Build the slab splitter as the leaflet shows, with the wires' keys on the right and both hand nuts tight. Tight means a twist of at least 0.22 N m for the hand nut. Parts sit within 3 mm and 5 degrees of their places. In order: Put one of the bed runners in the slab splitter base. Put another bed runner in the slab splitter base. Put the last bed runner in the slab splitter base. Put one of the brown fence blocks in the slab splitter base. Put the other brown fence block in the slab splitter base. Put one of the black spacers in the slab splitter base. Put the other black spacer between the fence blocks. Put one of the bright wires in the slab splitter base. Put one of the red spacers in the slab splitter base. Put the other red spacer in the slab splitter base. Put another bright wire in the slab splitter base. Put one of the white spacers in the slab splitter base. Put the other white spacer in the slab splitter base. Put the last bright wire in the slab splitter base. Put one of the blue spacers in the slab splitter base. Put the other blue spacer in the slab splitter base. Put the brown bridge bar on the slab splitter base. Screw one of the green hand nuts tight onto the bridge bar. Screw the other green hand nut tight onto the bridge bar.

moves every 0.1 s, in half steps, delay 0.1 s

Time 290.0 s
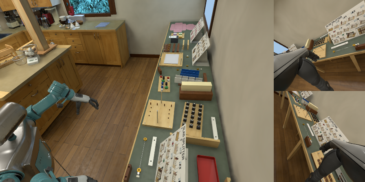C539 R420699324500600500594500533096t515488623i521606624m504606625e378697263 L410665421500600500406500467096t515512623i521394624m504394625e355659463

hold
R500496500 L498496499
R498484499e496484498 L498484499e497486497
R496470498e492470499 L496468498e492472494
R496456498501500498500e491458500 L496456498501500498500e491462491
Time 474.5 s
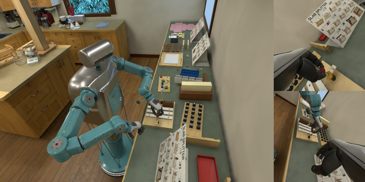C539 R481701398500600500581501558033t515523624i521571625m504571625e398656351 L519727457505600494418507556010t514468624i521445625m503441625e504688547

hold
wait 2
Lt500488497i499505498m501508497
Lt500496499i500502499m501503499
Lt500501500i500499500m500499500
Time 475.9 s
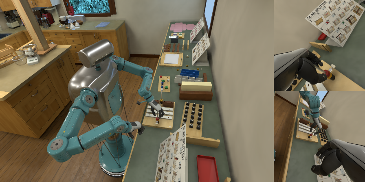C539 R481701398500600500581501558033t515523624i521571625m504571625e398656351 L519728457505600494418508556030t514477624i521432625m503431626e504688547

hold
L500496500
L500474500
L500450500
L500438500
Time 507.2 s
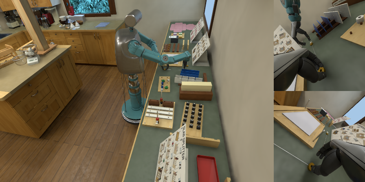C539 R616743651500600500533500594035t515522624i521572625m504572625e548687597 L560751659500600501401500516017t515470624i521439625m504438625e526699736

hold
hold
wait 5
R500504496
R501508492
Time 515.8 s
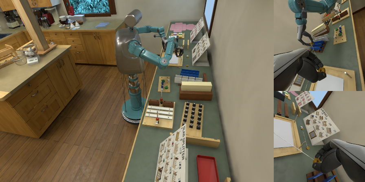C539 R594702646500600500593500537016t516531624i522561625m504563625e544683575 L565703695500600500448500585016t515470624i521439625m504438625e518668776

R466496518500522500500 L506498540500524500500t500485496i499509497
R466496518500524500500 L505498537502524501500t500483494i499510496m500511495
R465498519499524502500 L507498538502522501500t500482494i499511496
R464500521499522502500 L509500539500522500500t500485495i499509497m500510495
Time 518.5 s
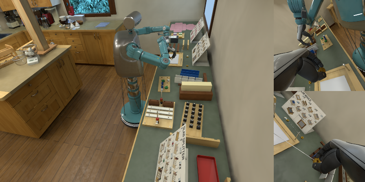C539 R573702636500600501600500492016t516531624i522561625m504563625e545681570 L569702693500600500491500600016t515470624i521440624m504438625e515667760

Lt500484495i500509497m501510495 B488447485
Lt500482494i500510497m500511495 B486444484
B485440483
B485437482
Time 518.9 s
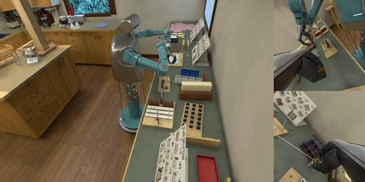C539 R568702607500600501599500487016t516531624i522561625m504563625e537681542 L567702664500600500496500600016t515470624i521440624m504438625e517667734

B485435482
B485433481
B484432481
B483431480
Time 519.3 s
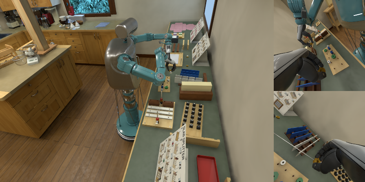C539 R561702571500600501598500481016t516531624i522561625m504563625e526681509 L562702628500600500501500600015t515470624i521440625m503438625e516667701

B483431480
B484432481
B485433481
B485435481
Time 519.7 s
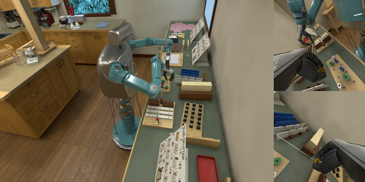C539 R550702534500600501597500476016t516531624i522561625m504563625e512681474 L555702591500600500507500600015t515470624i521440625m503438625e514667666

B485437482
B486440483
B487444484
L501500503 B488448485
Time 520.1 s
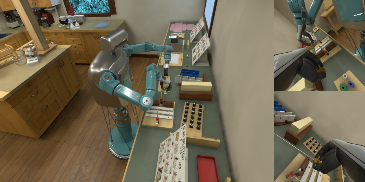C539 R539702500500600501595500470016t516531624i522561625m504563625e497681442 L547702557500600500513500599015t515470624i521440625m503438625e510667635

B489452487
B490456488
B491462489
B492468491
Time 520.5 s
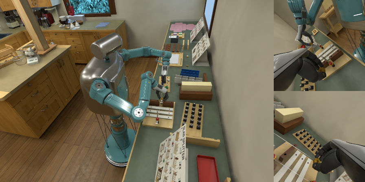C539 R529702475500600501594500466016t516531624i522561625m504563625e484681419 L539702531500600500517500598015t515470624i521440625m503438625e506667610

B494473493
B496479494
B497486495
B498492498
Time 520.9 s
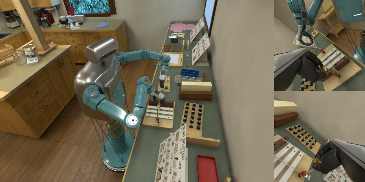C539 R523702461500600501593500464016t516531624i522561625m504563625e477681406 L534702517500600500520500598015t515470624i521440625m503438625e503667597

hold
hold
hold
hold
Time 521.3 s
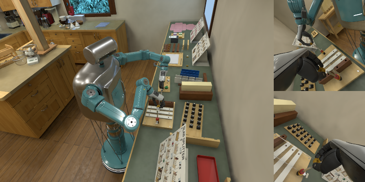C539 R522702459500600501593500463016t516531624i522561625m504563625e476681404 L534702515500600500520500598015t515470624i521440625m503438625e502667595

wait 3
R500500500 L500500500
hold
Lt500483495
R498502499 Lt499488497i499506498m501508497
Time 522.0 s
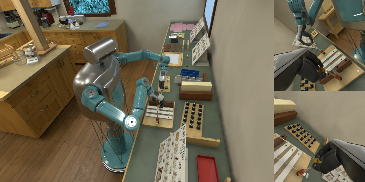C539 R522702459500600501593500463016t516531624i522561625m504563625e476681404 L534702514500600500520500598015t515470624i521440625m503438625e502667595

R495506498501500498500e497498492 L497506497
R491510496499500497500e495494487 L494510495499500497500
R491512496499500497500e495494487 L494512495500502496500
R493514497500500496500e495494487 L493514497500502496500
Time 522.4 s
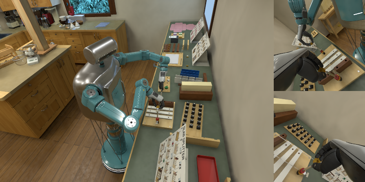C539 R520703458502600500593499463016t516531624i522561625m504563625e475681402 L533703514502600500520500598016t515470625i521440625m504438625e502667595

R495516498500502496500e497494488 L495516498499500497500
R497516497e496494489 L496516498497500497500t500486496
R497514497e498494490 L498516499t500487496
R498512499e499494493 L498514499
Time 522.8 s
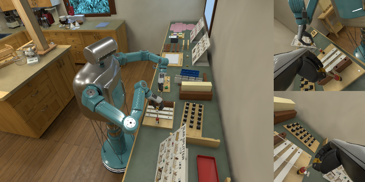C539 R520707458504600500593496463016t516531624i522561625m504563625e474680400 L532707513504600499521500598016t515470625i521440625m504438625e501669596

R498508499498500499500t499518494m500493498e500496496 L498508499
L500502500
hold
hold
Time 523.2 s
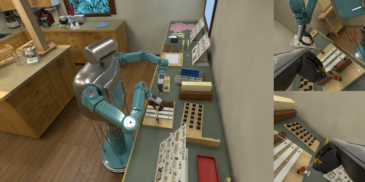C539 R519708458504600499593496463016t515531624i522561625m504563625e474679399 L532708513504600499521500598016t515470624i521440625m504438625e501669596

Lt500484495i499508497m501509496
Lt500482495i499509497m501510496
Lt500482494
Li500510497
Lt500485496i500508498
Lt500488497i500506498m501509496
R500502500 L500504500
R500506500e501490494 L500508500t500486496i500507497
R500508500e501484492 L500508500t500484495i500508497
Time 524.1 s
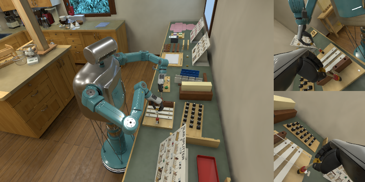C539 R519708458504600499593496463016t515531624i522561625m504563625e474679399 L532709513504600499521500598016t515470625i521440625m505438625e501670596

R500506500e501486494 L499506502t499487496i500506498
R500506500e500496496 L499506502
R501506498e499500497 L500508500t499485496i499507498
R501508498 L500508500t500483495i499508497m500509496
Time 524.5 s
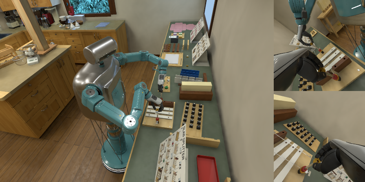C539 R519710458504600500593496463016t515531624i522561625m504563625e474676398 L532710513504600499521500598016t515470624i521440624m505438625e500670596

R500508500 L502508501t500481495i499510497m500510496
R500508500 L500508500t500481494
R500508500 L500508500t500484495i499508497
Lt499486496i500507498m501509496
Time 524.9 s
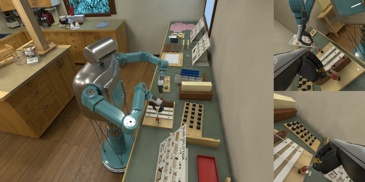C539 R520711458505600499593496463016t515531624i522560625m504563625e474677398 L532712513504600499521500598016t515470625i521440625m504438625e500671596

Ri498490496m501492496 Lt499488496i500506498
hold
Lt499487496m500508496
Lt500484495i499507497m500509496
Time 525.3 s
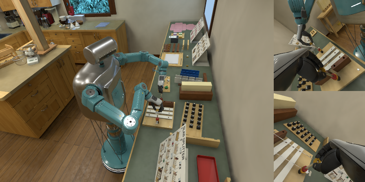C539 R520711458505600500593496463016t515531624i521561625m504562624e474677398 L532713513504600499521500598016t515471624i521440625m505438625e500671596

Lt500482495i499509497
Lt499487497i499505499m501508497
hold
Li500506498
R499508497 Lt499487496
R499514497 L502506501
R498522499 L502514501t499485495i500507497m500509496
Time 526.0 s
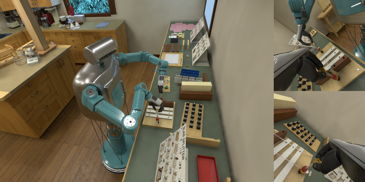C539 R520711458505600500593496463016t515531624i520561625m504562624e474677398 L532712513504600499521500598016t515470625i521440625m505438625e500671596

R496530498 L501520498t500483495i499508497m500510496
R499526497 L501520498t500481494i499509496
R499522497 L500518500t499484496i499507498
R499520497 L502518501t499487497i500505499m501508497
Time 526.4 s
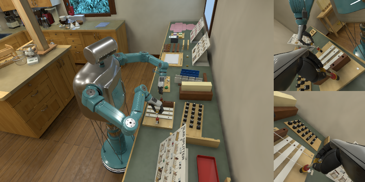C539 R519716458504600500593496463016t515530624i520561625m504562624e473679398 L532716513504600499521500598016t515470624i520440624m504438625e500672596

R499522497 L502518501
R499520497 L502516501i500506498
R499512497 L501510498t499486495i500508497m500510495
Lt499484495i499509497
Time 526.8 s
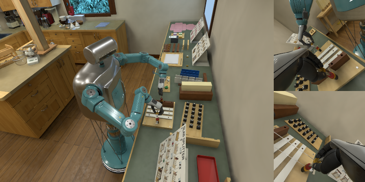C539 R519720458504600500593496463016t515530624i520561625m504562624e472681398 L532719513504600499521500598016t515470625i521439625m505438626e499674595

R499502497 Lt500481494i499509497m500511495
hold
Rt500519494i500490497m501493498 L502500501
hold
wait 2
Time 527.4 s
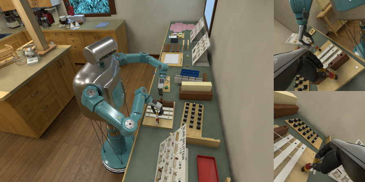C539 R519720458504600500593496463016t515531624i521561625m504563625e472682398 L532720513504600499521500598016t515470625i520440625m504438625e499674595

hold
R499508497 L500508500
R499516497 L500516500
R501520498 L502520501
R501520498 L502520501
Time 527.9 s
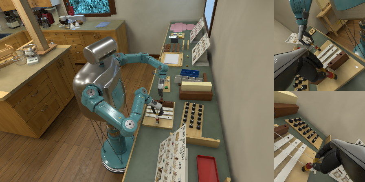C539 R519722458504600500593496463016t516531624i521561625m505563625e471683398 L532722513504600499521500598016t515470625i520440625m504438625e499675595

R501520498 L500520500
R499520497 L500522500
R499520497e495502496 L502522501t499485496i500507498m501510496
R499520497e497502497 L500520500t499488496i500505498m501509496
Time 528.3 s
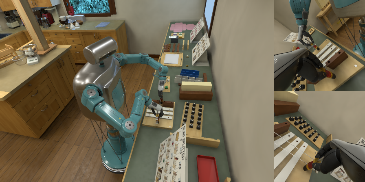C539 R519726458504600499593496463016t516531624i521561625m505563625e470684398 L532726513504600499521500598016t515470625i520440625m504438625e499677595

R499512497 L500514500t499486496i500507498
R499506497 Lt499484495i500508497m500510495
Lt499482494i499509497m500511495
L500498500
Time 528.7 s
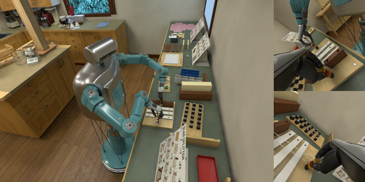C539 R519729458504600500593496463016t516531624i521561625m505563625e470685398 L532729513504600499521500598016t515470625i521440625m504438625e498678595

Li499509497
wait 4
Rt499515495i499492497m500494497 Lt499486496i500507498m500509497
Rt499506498i500497499m500498499 Lt500494499i500503499m500503499
Rt500499500i500501500m500501500 Lt500501500i500499500m500499500
Rt500499500i500501500m500501500 Lt500501500
Rt500498500i500502500m500502500 Lt500502500i500498500m500498500
Rt499498500i500502500m500502500 Lt500502500i500498500m500498500
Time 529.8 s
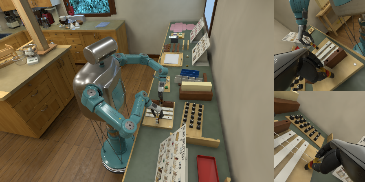C539 R519729458504600499593496463020t516528624i521563625m504564625e470685398 L532729513504600499521500598019t515472625i521438625m504436626e498678595

Rt499496500i500506500m500505500 Lt500505500i500495500m500495500
Rt499495500i500507500m500505500 Li500494500
Rt500496500 Lm500496500
hold
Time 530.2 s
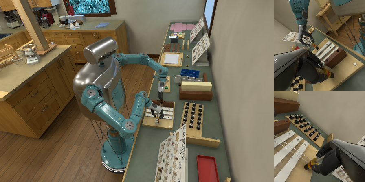C539 R519729457504600499593496463030t515524624i521569625m504569625e470685397 L532729513504600499521500598029t515476625i521433625m504431626e498678595

Rt500499500m500501500
Li500499501
hold
hold
hold
Lt500499500
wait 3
R503470499 L500472500
R503442499 L500444500
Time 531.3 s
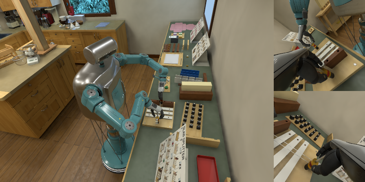C539 R519729457504600499593496463033t515523624i522571625m504571625e470685397 L532728513504600499521500598031t515476625i521430626m504430626e498678595

R503430499 L501434498
R500434500 L500436500
R500434500e515464500 L499436502e510468502
R498438499e517454497 L499440502
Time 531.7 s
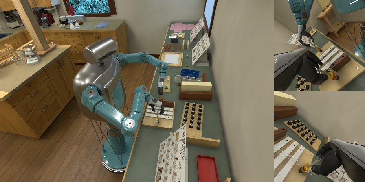C539 R519714457504600500593496463033t515523624i522571625m504571625e473680397 L532714513504600499521500598031t515476625i521430626m504430626e500673595

R498458499e511466496 L497462501
Re505486498 L498486499
hold
hold
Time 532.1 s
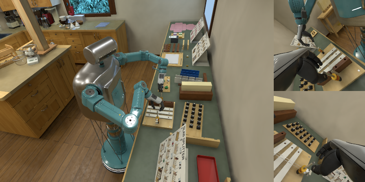C539 R519707457504600500593496463033t515523624i522571625m504571625e475673397 L532708513504600499521500598031t515476625i521430626m504430626e501669596

hold
L500500500
R494494489500494500500 L504492515500494500500
R479482469500484500500 L508480541500484500500
R467476452500476500500 L509474563500476500500
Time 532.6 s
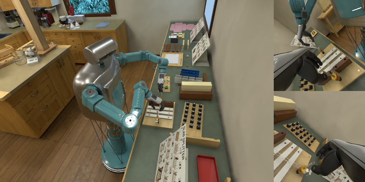C539 R519707456504600500593496464033t515523624i522571625m504571625e474673396 L532707514504600499519500598031t515476625i521430626m504430626e500669597

R461480445500472500500 L507480573500470500500
R462486443499472502500 L510492577499466502500
R464490444499472502500 L512502576499464502500
R465492445499472502500 L511514573501464503500
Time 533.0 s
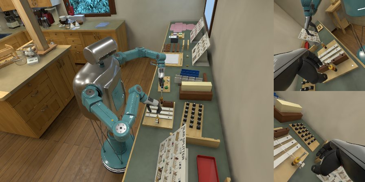C539 R511702445504600500598496482033t515523624i522571625m504571625e463670381 L534703529504600499498501600031t515476625i521430626m504430626e491665608

R464496444499472502500 L512520571501464503500
R462498443501472503500 L514528567499466502500
R463498442501474503500 L513536565500466500500
R463498442499474502500 L512544560500464500500
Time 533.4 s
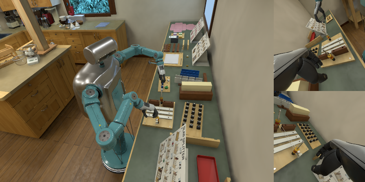C539 R503701434503600501600497503033t515523624i522571625m504571625e444666368 L537707544503600500472501596031t515476625i521430626m504430626e480662617

R460498443499472502500 L510552555500464500500
R460498443499472502500 L507560547499466502500
R459500444499474502500 L506564540499466502500
R459500444499474502500 L505566533502464501500
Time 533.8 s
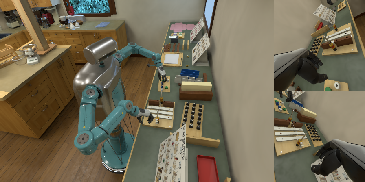C539 R495701421502600500597498524033t515523624i522571625m504571625e422660361 L539718556502600500448501586031t515476625i521430626m504430626e473659621

R460500443499472502500 L505570524502464501500
R460500443499472502500 L503574517500472500500
R460500443499472502500 L502576510500482500500
R469500456499478502500 L500558504500490500500
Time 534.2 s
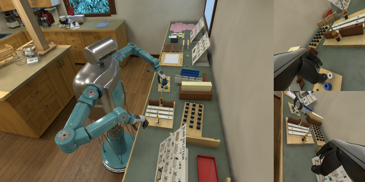C539 R486701409501600500591499542033t515523624i522571625m504571625e403652361 L540733561500600501429500571031t515476625i521430626m504430626e471661622

R486502478 L499528502
hold
hold
R500500500 L500500500
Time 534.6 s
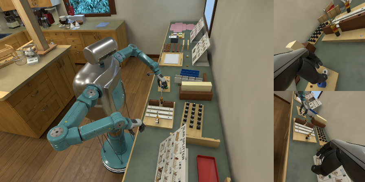C539 R482701403501600500586499551033t515523624i522571625m504571625e396649362 L540741562500600500426500567031t515476625i521430626m504430626e472664621

hold
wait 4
L503512499
L503522499
L501526498
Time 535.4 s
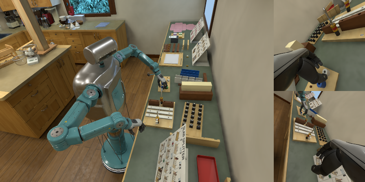C539 R482701403500600500586500551033t515523624i522571625m504571625e396649362 L540742562500600501426500567031t515476625i521430626m504430626e472665621

L501526498
L501528498e510506493
L501526498
L503514499
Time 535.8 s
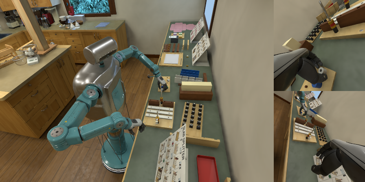C539 R482701403500600500586500551033t515523624i522571625m504571625e396649362 L540748561500600501426500567031t515476625i521430626m504430626e474667619

hold
L500500500
Lt500494500i500507500m500506500
hold
Lt500494500i500507500m500506500
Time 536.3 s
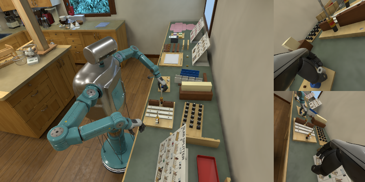C539 R482701403500600500586500551033t515523624i522571625m504571625e396649362 L540749561500600501426500567026t515474625i521433626m504433626e475668619

Lt500494500i500507500m500506500
Lt500494500i500507500m500506500
Lt500494499i500507499m500506499
Li500504498m500502499
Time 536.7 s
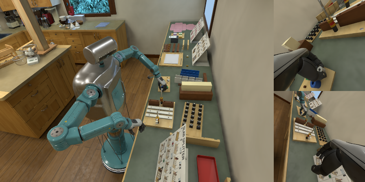C539 R482701403500600500586500551033t515523624i522571625m504571625e396649362 L540749561500600501426500567015t515470625i521440627m504439626e474667619

Lt501488496i500507497m501503498
Lt501482494i499511496m501504498
Lt502480493i499512496m501506497
hold
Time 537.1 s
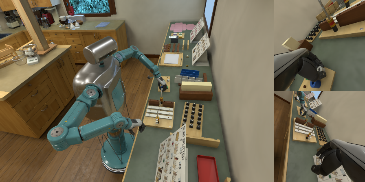C539 R482701403500600500586500551033t515523624i522571625m504571625e396649362 L540749561500600501426500567012t515468625i521441626m504439626e474668619

Lm500507497
Lt501482494
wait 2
L500500500500498500500
L500486500
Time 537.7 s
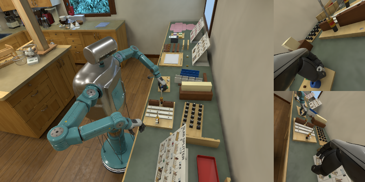C539 R482701403500600500586500551033t515523624i522571625m504571625e396649362 L540749561500600501426500567012t515468624i521441626m504439625e474668619

L502460501
L504432500
L500416500
L499406497
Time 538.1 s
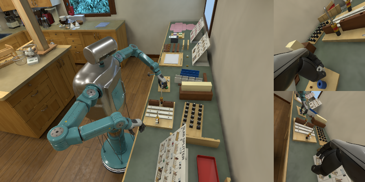C539 R482701403500600500586500551033t515523624i522571625m504571625e396649362 L541739561501600501426500567012t515468624i521441626m504439625e473664620

L498404495
L496406489
L493408482497500501500
L491412472
